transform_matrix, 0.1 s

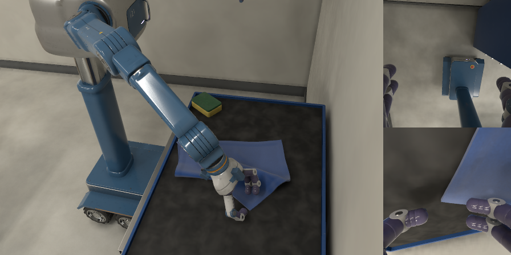R 699 -600 24, 51 1 -86, 18 98 12, 44, tips 0 -31 130, 12 30 130, -12 30 131. L 547 225 246, 0 0 -100, 0 -100 0, 126, tips 0 75 145, 12 -74 147, -12 -74 147. Camera 755 -1120 766, -25 70 -67, 96 27 -8
right matrix: -0.839 0.184 0.512 0.699 0.217 0.976 0.005 -0.600 -0.499 0.115 -0.859 0.024; gripper: 0.044; thumb: 0.000 -0.031 0.130; index: 0.012 0.030 0.130; middle: -0.012 0.030 0.131
left matrix: 1.000 0.000 -0.003 0.547 0.000 -1.000 0.000 0.225 -0.003 0.000 -1.000 0.246; gripper: 0.126; thumb: 0.000 0.075 0.145; index: 0.012 -0.074 0.147; middle: -0.012 -0.074 0.147

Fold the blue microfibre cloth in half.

right matrix: -0.835 0.184 0.518 0.699 0.217 0.976 0.003 -0.600 -0.505 0.115 -0.855 0.009
left matrix: 1.000 0.000 -0.001 0.547 0.000 -1.000 0.000 0.225 -0.001 0.000 -1.000 0.246
